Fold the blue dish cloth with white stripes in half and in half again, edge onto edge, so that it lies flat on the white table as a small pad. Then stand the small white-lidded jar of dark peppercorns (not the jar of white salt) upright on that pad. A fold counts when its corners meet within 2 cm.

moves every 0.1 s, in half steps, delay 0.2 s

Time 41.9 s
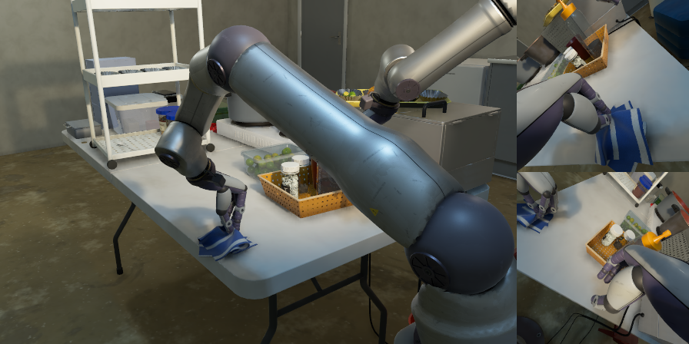C518 R558581493511598484446519582035t517526637i525577638m505577638r486578634 L484609483502600502436503423002t516458636i523441639m505439637r487439634

R410540469507498504500 L493464493t500502499i501494499
R412540470506498506500 L489462488i500499499
R411540471506498506500 L479468474500506500500
R409540470507498504500 L469476460501512498500
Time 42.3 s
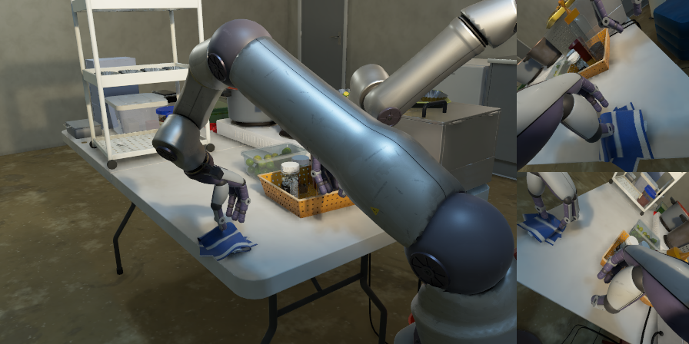C518 R540589487509599488444515581035t517526637i525577638m506577638r486578634 L483604482502600502437503423035t516475637i525423638m505423637r486423634

R412538470507496504500 L463482451502514497500
R417538473506496506500 L461486447502514497500
R428532478506498506500 L465488452501514498500
R440526482505500503500 L470490458501512498500
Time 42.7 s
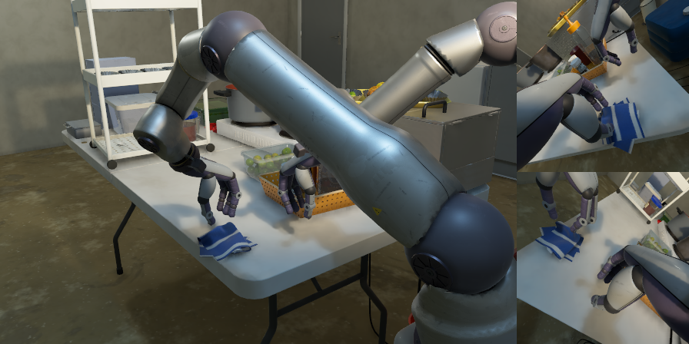C518 R520598480506600493442509581035t517526637i525577638m506577638r486578634 L477598474503600503431505428035t516474636i525423638m505423637r486422634

R457518485505500503500 L478492468500508500500
R471514490 L483496479500506500500
R486506496 L492498490
hold
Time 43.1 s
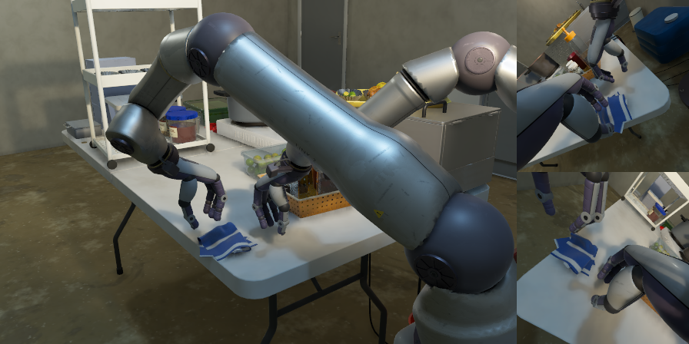C518 R507604476503600496441505580035t517526637i525577638m506577638r486578634 L470595465505600504425506434035t516474636i525423638m506423637r486422634

R500500500
R500500500500498500500
R500500500
hold
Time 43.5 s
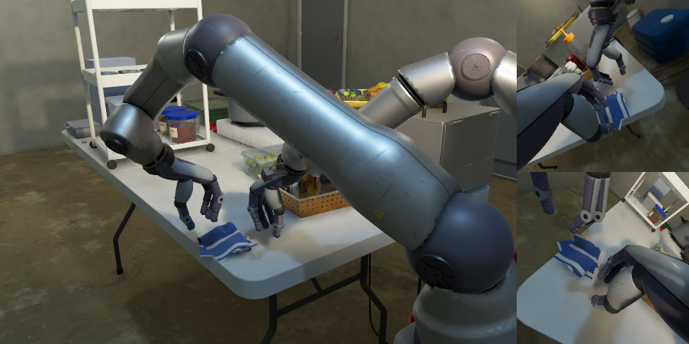C518 R505605475503600497441504581035t517526637i525577638m505577638r486578634 L469595464505600504424507435035t516474636i525423638m505423637r486422634

R499502502 L502502501
R496506502 L504514498499502504500
R493514503 L509528494501504510500
R490518501 L511540491504506515500
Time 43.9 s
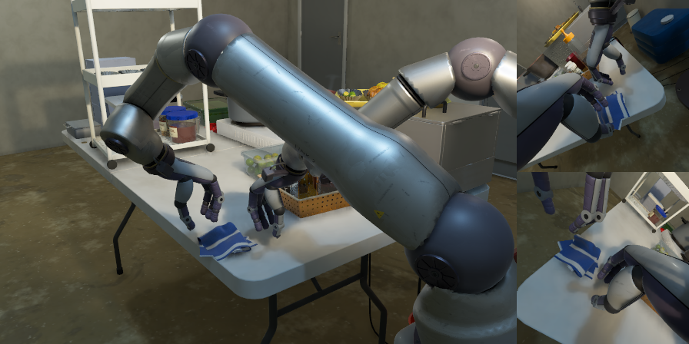C518 R505605476503600497440504580035t517526637i525577638m506577638r486578634 L470595464505600504424506435035t516474636i525423638m505423637r486422634

R489520502 L514548490505508518500
R490520501 L513546492504508519500
R493518503 L510542492503506517500
R496516502 L506536494
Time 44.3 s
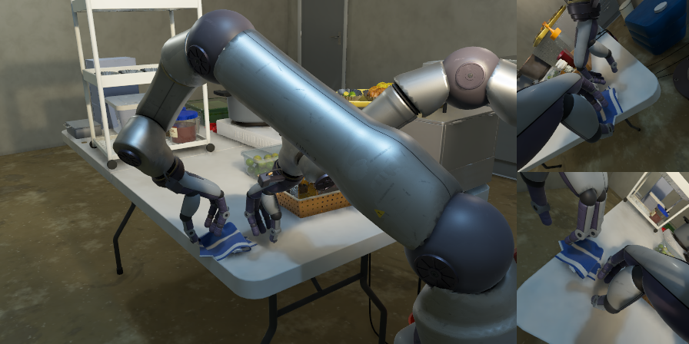C518 R503608476503600497440504580035t517526637i525577638m505577638r486578634 L471604462495600506421500438035t516474636i525423638m505423637r486422634

R497516501 L502532497
R498514499 L500526500
R500510500 L500522500
R502506501 L500514500
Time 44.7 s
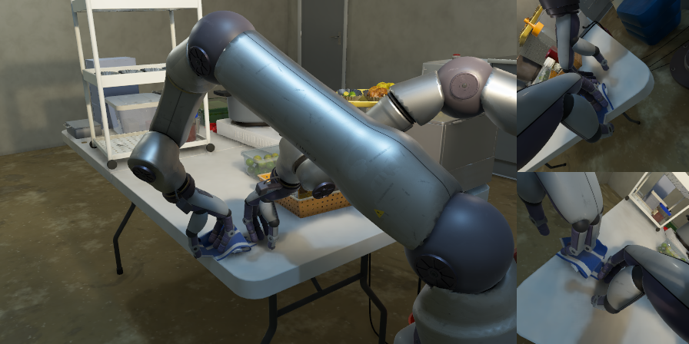C518 R502612476503600497440504580035t517526637i525577638m506577638r486578634 L473612461488599508420495440035t516474636i525423638m506423637r486422634

R503506502 L500508500t500500501
R514506507 L503508499i500499501
R525506512 L506506499
R535506516 L508506498
